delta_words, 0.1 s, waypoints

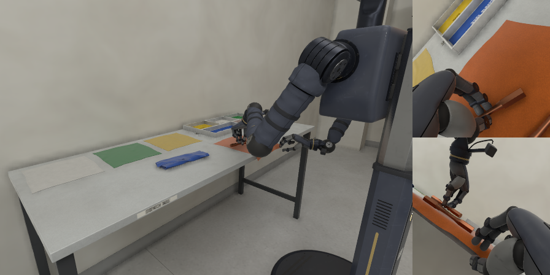R 423 418 1197, -78 57 26, -54 -82 18, 13, tips 15 33 124, 24 61 125, 6 61 125, -10 41 66, -21 39 59. L 190 383 1187, 0 100 1, 51 1 -86, 4, tips 15 -37 124, 24 -56 125, 7 -56 125, -10 -43 56, -22 -41 51. Base. Camera 1211, 0 29 96, 100 0 0

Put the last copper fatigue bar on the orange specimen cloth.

R near 1 tipright 1 close 1t500501500i500499500r500500500l499500500 L right 26 up 1 away 9 tipnear 1 ccw 11 close 4t502484494i498508497m499508496r500500500l501501501 B501500500
